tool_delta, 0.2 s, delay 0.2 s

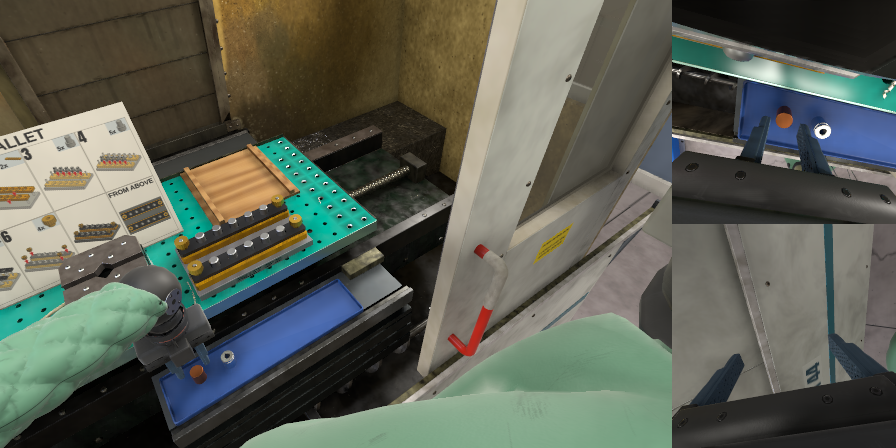R 512 843 405, -47 58 67, 36 81 -45, 110. L -287 665 336, 0 100 0, 83 0 56, 36. Base. Camera 1568, -3 70 72, 100 4 0

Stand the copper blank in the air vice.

R500500500500500500500 L500499518500500500500 B500500500
